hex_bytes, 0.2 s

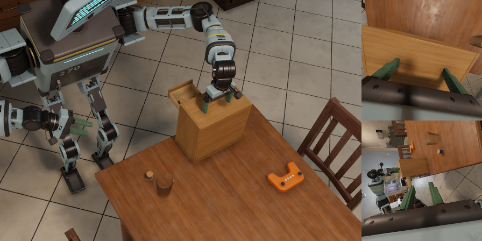R -245 1392 1013, 89 44 16, -39 88 -26, 35. L 265 1385 1161, 0 100 0, -84 0 -54, 110. Camera 1665, 7 79 61, 100 -8 0

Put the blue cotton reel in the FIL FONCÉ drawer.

8AA89072F800800800AEE800800800800800800000
